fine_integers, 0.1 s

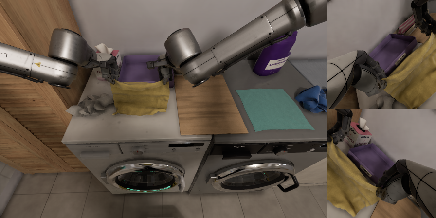R 634 -4 147, 5 1 -100, 97 24 5, 0, tips 18 47 132, 25 61 135, 6 59 134, -11 56 132. L 636 203 147, 5 -1 -100, -97 25 -5, 0, tips 18 -46 132, 24 -62 134, 6 -61 134, -12 -59 131. Base. Head 0 49. Camera 134 1 551, 66 0 -76, 0 -100 0
63431,-370,14727,19092,24478,594,0,1807,4683,13250,2499,6058,13493,609,5878,13422,-1124,5606,13169,63598,20284,14699,-19017,24561,-650,0,1807,-4636,13174,2421,-6154,13398,614,-6068,13377,-1154,-5906,13100,0,0,0,2,8514

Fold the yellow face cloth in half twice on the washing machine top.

63628,-327,14584,19166,24466,541,0,1908,6083,12648,2342,5111,13153,599,5512,13240,-1126,5646,13171,63739,20279,14547,-19117,24578,-568,0,1802,-5808,12680,2304,-5418,13123,607,-5909,13297,-1155,-5942,13098,6,-6,1,5,8518
